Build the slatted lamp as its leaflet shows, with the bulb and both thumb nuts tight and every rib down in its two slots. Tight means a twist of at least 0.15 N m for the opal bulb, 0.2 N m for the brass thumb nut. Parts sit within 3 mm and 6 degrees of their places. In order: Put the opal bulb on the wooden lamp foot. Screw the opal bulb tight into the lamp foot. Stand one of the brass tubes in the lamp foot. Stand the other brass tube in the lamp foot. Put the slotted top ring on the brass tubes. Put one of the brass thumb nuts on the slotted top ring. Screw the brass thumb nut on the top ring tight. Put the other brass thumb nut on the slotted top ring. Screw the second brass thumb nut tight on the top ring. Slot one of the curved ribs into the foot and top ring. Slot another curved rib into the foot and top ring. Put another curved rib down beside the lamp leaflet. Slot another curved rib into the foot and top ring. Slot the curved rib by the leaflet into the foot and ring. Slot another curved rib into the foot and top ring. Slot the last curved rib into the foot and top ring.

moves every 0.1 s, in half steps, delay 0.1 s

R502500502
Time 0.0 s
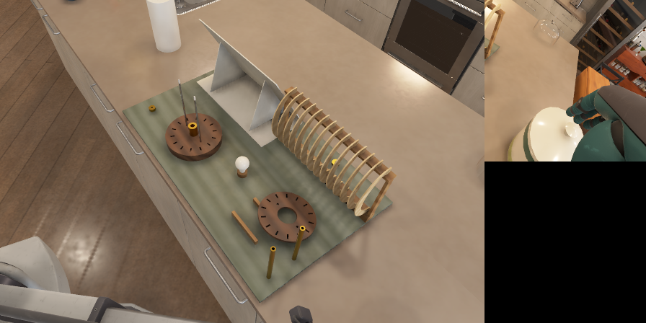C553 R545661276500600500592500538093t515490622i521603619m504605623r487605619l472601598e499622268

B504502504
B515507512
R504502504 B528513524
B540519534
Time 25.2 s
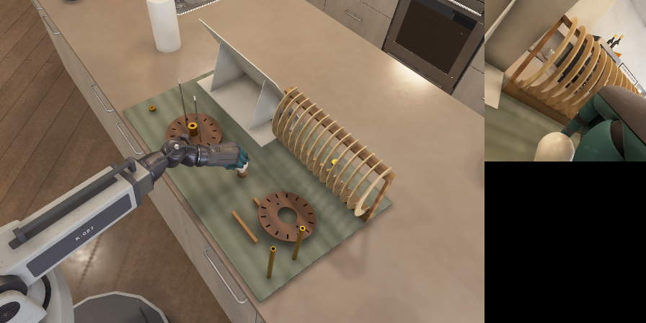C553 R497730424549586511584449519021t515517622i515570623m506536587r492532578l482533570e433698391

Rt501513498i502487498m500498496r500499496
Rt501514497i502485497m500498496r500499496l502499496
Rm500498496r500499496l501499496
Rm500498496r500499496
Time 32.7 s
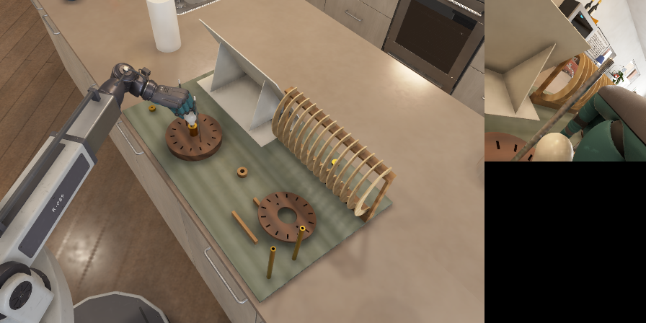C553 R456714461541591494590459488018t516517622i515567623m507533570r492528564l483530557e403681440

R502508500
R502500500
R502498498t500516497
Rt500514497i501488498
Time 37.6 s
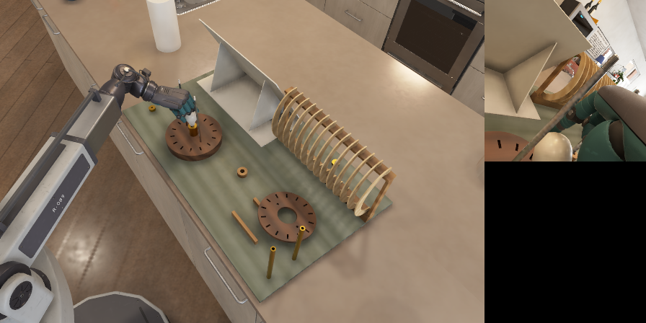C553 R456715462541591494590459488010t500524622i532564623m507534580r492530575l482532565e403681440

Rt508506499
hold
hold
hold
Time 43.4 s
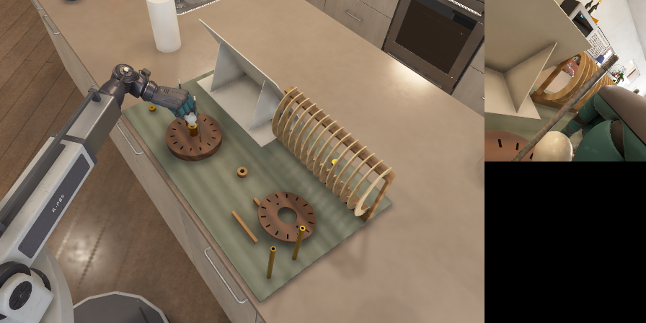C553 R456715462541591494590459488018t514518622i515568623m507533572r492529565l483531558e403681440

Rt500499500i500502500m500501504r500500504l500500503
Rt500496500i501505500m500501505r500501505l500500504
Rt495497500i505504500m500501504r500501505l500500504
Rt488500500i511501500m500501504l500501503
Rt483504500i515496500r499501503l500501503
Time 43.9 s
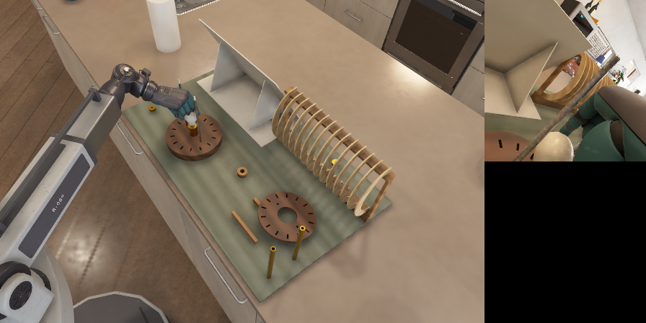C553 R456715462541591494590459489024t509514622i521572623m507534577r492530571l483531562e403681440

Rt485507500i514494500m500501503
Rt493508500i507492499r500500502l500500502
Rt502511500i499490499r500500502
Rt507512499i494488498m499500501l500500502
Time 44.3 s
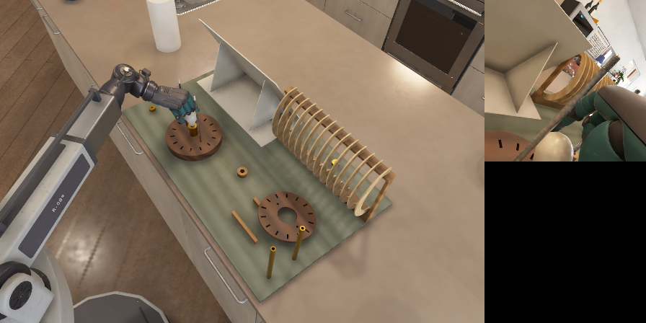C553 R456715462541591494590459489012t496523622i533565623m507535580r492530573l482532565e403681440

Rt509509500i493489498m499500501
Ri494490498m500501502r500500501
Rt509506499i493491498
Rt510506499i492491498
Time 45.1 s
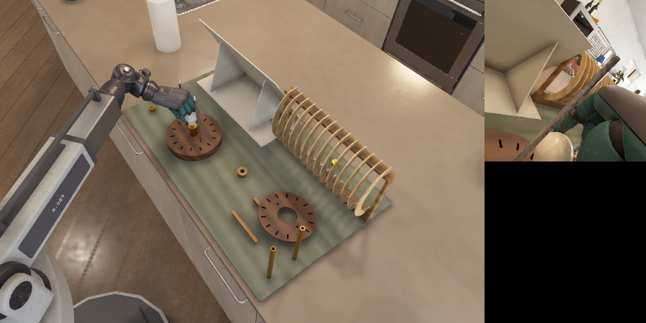C553 R456715462540591494591459489017t506520622i523568623m507536582r492531576l482532566e404681440

Rt511509498i494489498
Rt506499500i496500500
Rt503497500i498503500l500501501
Rt502497500i500505500
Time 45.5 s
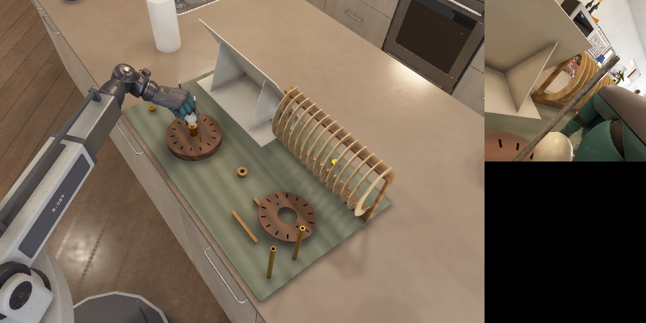C553 R456715462540591494591459489021t513517622i516570623m507536582r492531576l482532566e404681440

Rt498497500i502504500
Rt492499500i509501500
Rt485503500i514496500
Rt484507500i516493499
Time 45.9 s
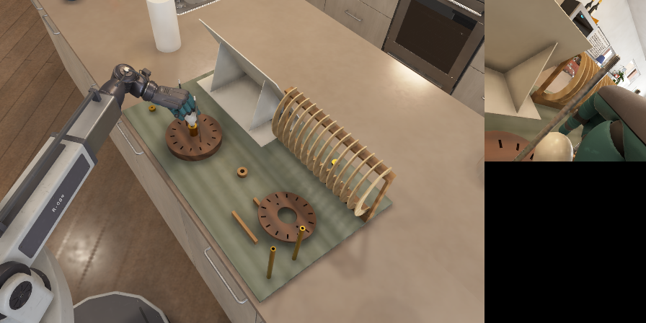C553 R456715462541591494590459489024t506515622i524572624m507536582r492531576l482533567e403681440

Rt490508500i510492499
Rt498510500i502491499
Rt505512499i495489498
Rt508512499i493488498
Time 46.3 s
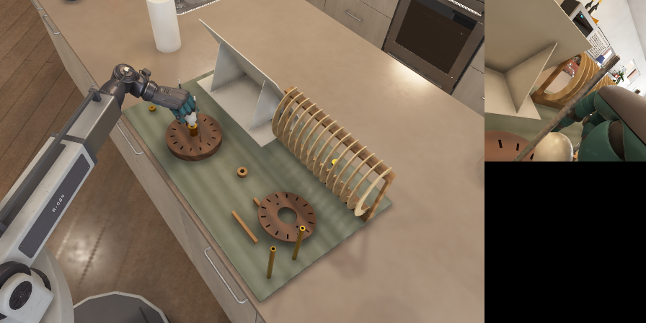C553 R456715462541591494590459488009t498525622i533564623m507536582r492531576l482533567e404681440

Rt508507500i493490498
Rt509506500i493491498
Rt510505499i493491498
Rt511505499i492492498
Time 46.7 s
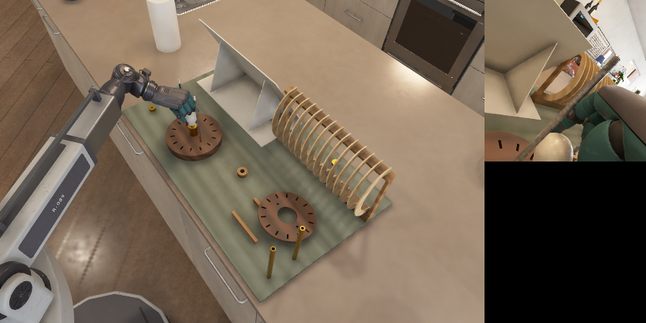C553 R456715462541591494590459489011t499524622i530565623m507536582r492531576l482533567e404681440

Rt512506499i491492498
Rt513506499i491491498
Rt513507499i492490498
Rt512509498i494490498
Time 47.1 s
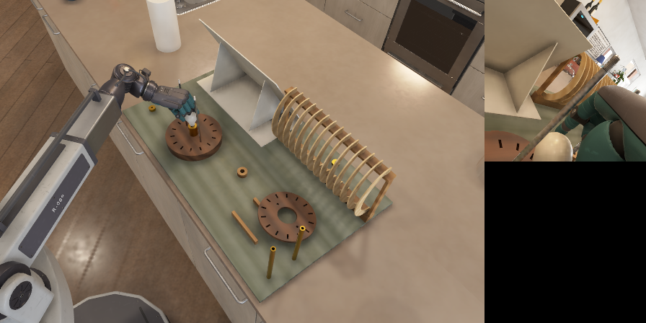C553 R456715462540591494591459489017t507520622i520568623m507536582r492531576l482533567e403681440

Rt510510498i496489498
Rt505498500i498501500
Rt503496500i500505500
Rt501496500i501505500
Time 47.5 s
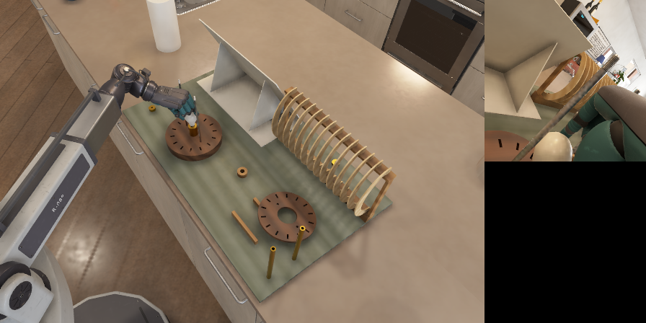C553 R456715462540591494591459489022t513516622i516570623m507536582r492531576l482533567e403681440

Rt494498500i506503500
Rt487501500i512498500
Rt483505500i516494500
Rt487508500i512492500
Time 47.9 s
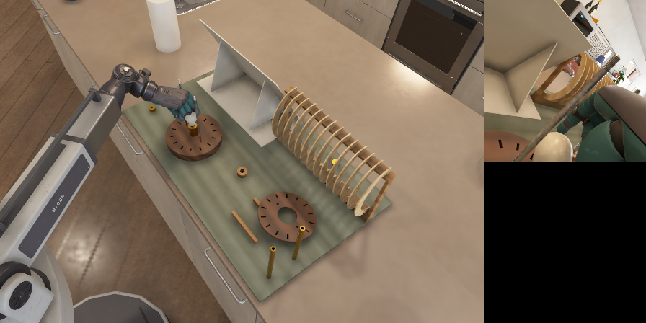C553 R456715462541591494590459489023t502516622i528571623m507536582r492531576l482533567e403681440

Rt495509500i505492499
Rt503511500i497490499
Rt507512499i494488498
Rt509508500i494490498
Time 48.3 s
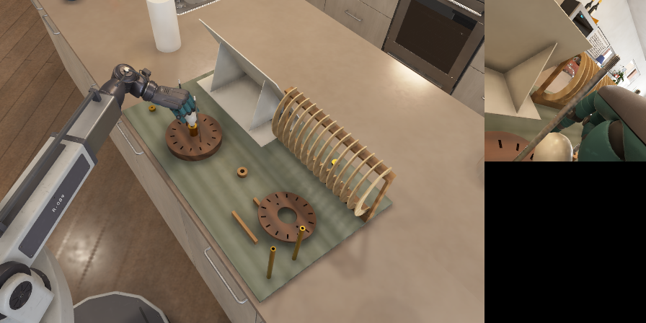C553 R456715462541591494590459488010t498525622i532564623m507536582r492531576l482533567e404681440

Ri494491498
Rt509506499i493491498
Rt510506499i492492498
Rt512506499i492491498
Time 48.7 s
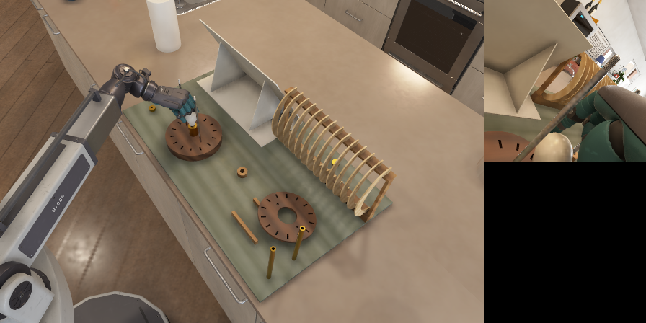C553 R456715462541591494591459489012t500523622i529566623m507536582r492531576l482533567e403681440

Rt513506499i491491498
Rt514507499i492490498
Rt513508498i493490498
Rt511509498i495489498
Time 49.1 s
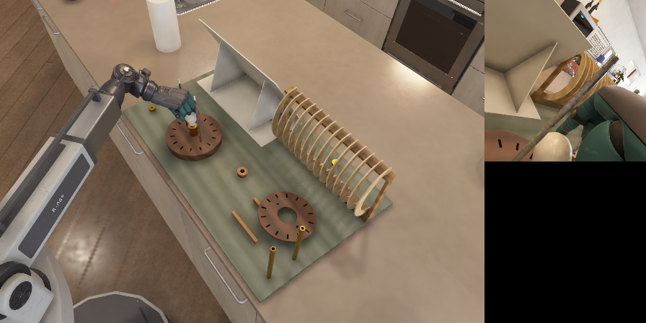C553 R456715462540591494591459489018t509519622i518568623m507536582r492531576l482533567e403681440

Rt506498500i496500500
Rt503496500i498504500
Ri500505500
Rt498497500i504504500
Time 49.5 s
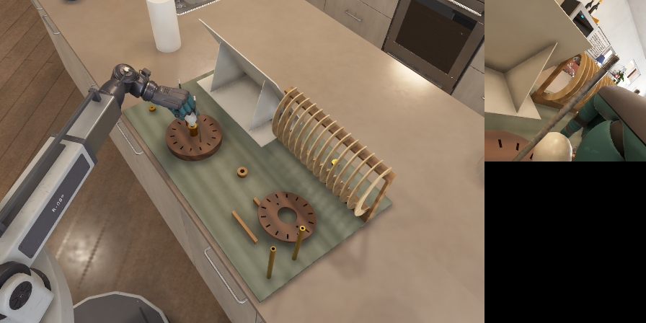C553 R456715462540591494591459489023t513515622i515571623m507536582r492531576l482533567e403681440

Rt491500500i510500500
Rt485504500i515496500
Rt484507500i515493499
Rt491508500i508492499
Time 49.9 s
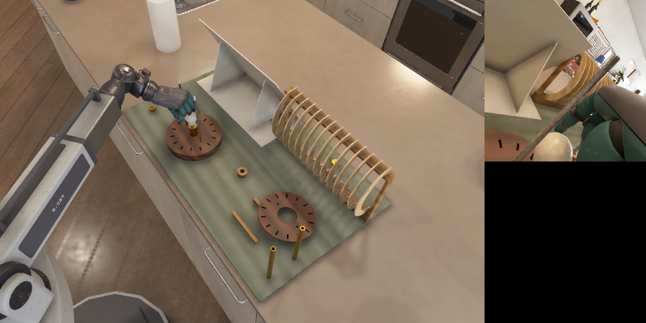C553 R456715462541591494590459489020t499517622i530569623m507536582r492531576l482533567e403681440

Rt500510500i500490499
Rt507512499i495488498
Rt508512499i494488498
Rt509507500i494491498
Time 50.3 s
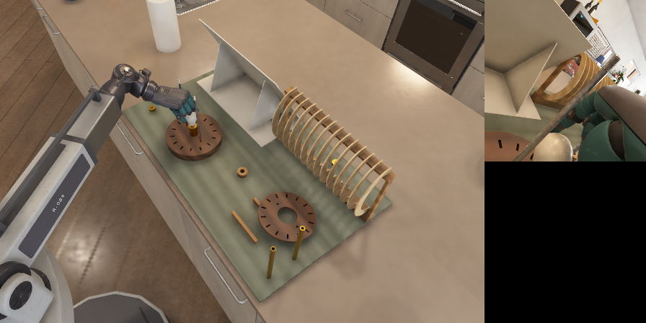C553 R456715462541591494590459488009t498525622i533563623m507536582r492531576l482533567e404681440

Rt509506500i493491499
Rt510506499i492492498
Rt512506499i492492498
Rt513506499i492492498
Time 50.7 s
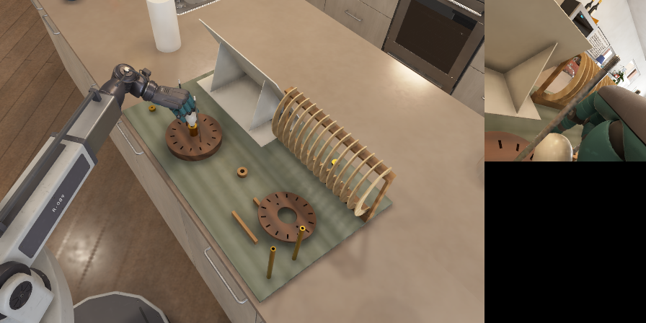C553 R456715462541591494591459489013t501522622i528565623m507536582r492531576l482533567e404681440

Rt514507499i492492498
Rt513508499i492491498
Rt511509498i493490498
Rt510510498
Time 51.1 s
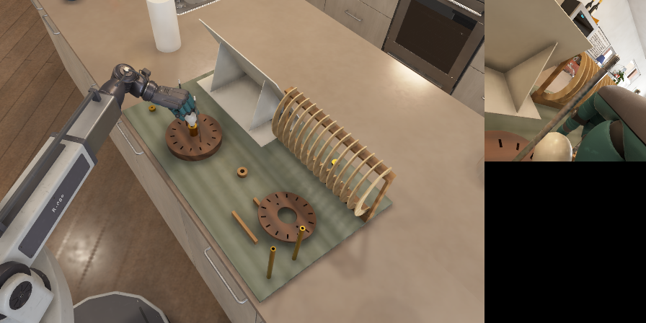C553 R456715462540591494591459489019t511518622i517568623m507536582r492531576l482533567e403681440

Rt504497500i498502500
Rt502496500i499505500
Rt499497500i502505500
Rt493499500i507502500
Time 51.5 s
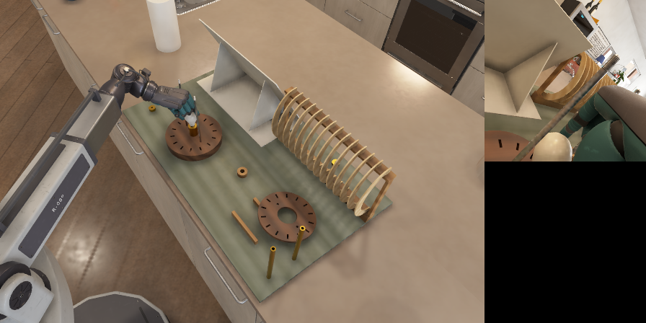C553 R456715462540591494591459489024t514515622i516572623m507536582r492531576l482533567e403681440

Rt486502500i514498500
Rt483506500i516494500
Rt488508500i511493500
Rt496509500i503491499
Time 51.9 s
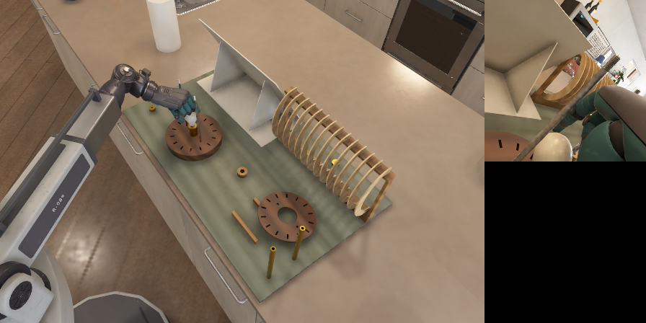C553 R456715462541591494590459489018t497519623i533568623m507536582r492531576l482533567e403681440

Rt504511499i496489498
Rt508512499i494488498
Rt509507500i494490498
Rt509506500i494491498
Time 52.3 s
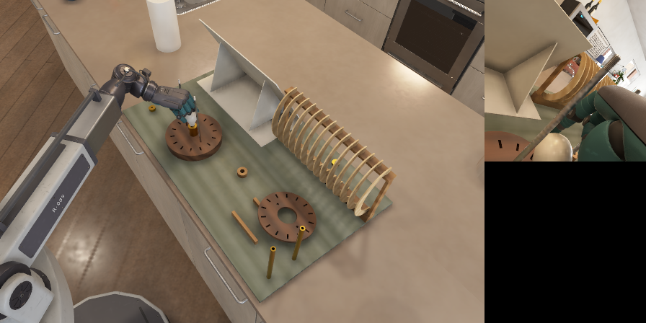C553 R456715462541591494590459488010t498525622i532563623m507536582r492531576l482533567e404681440

Rt510506499i493492498
Rt511506499i492492498
Rt512506499i491492498
Rt513506499i491491498
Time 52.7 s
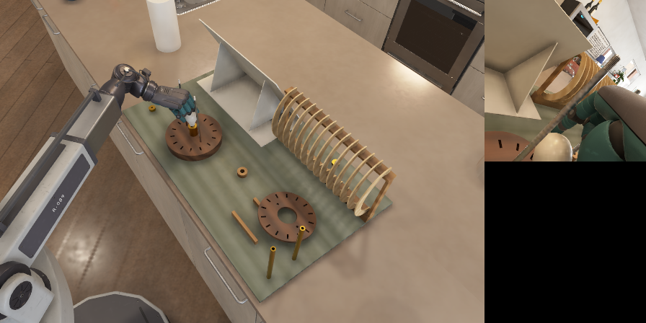C553 R456715462540591494591459489015t503522622i525567623m507536582r492531576l482533567e403681440

Rt513507499i492491498
Rt513508498i494490498
Ri496490498
R504502500t506498500i497501500
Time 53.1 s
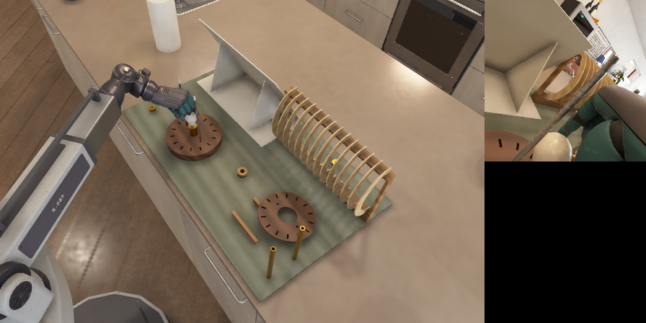C553 R456715462540591494591459489019t511518622i517568623m507536582r492531576l482533567e403681440

Rt503496500i498504500
Ri500505500
Rt496497500i505503500
Rt489501500i512499500
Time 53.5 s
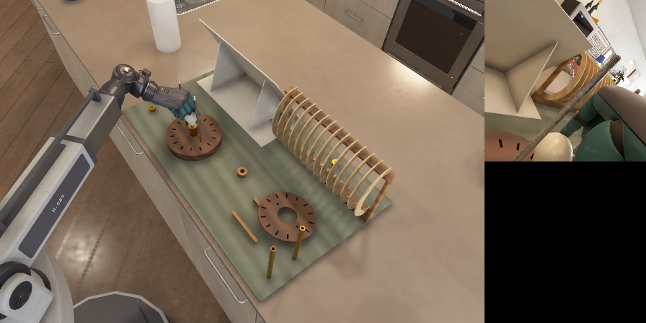C553 R456715462541591494591459489025t513515622i517573623m507536582r492531576l482533567e404681440

Rt484505500i516495500
Rt485507500i514493499
Rt493508500i507492499
Rt501510500i498490499
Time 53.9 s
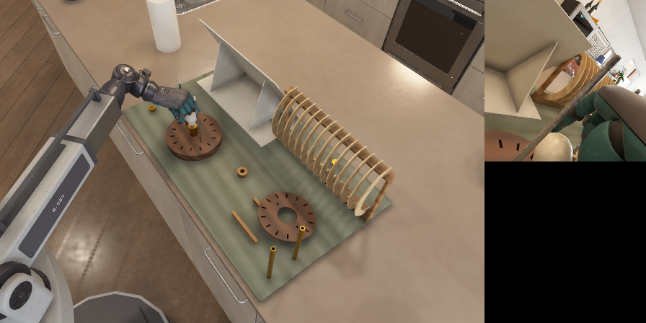C553 R456715462541591494590459489016t496520622i534566623m507536582r492531576l482533567e404681440

Rt507512499i494488498
Rt509509500i493490498
R502500498
Rt509506500i493491499
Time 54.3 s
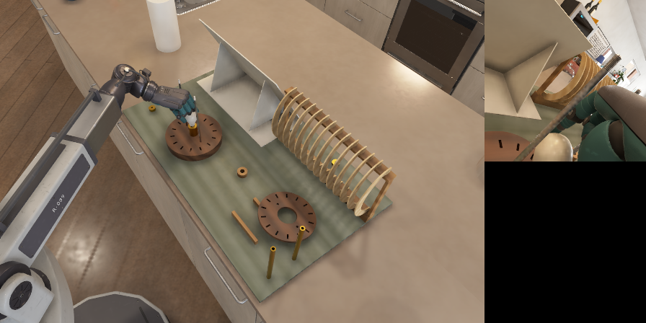C553 R456715462541591494590459489010t499524623i531564623m507536582r492531576l482533567e404681440

Rt510506499i492492498
Rt512506499i492492498
Rt512506499i491492498
Rt513508498i492491497
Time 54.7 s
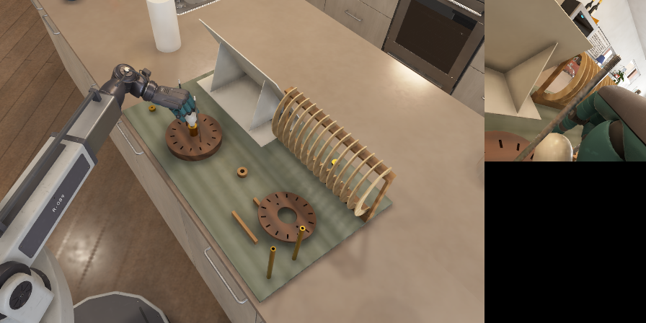C553 R456715462540591494591459489016t504521622i525567623m507536582r492531576l482533567e404681440

Rt513509498i493490498
Rt511510498i495489498
Rt506499500i496500500
Rt504497500i498503500
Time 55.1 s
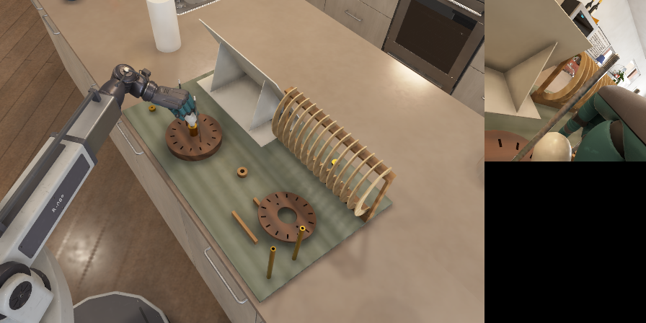C553 R456715462540591494591459489019t512517622i516568623m507536582r492531576l482533567e403681440

Rt502497500i499506500
Rt499498500i502504500
Rt492499500i509501500
Rt485503500i514496500
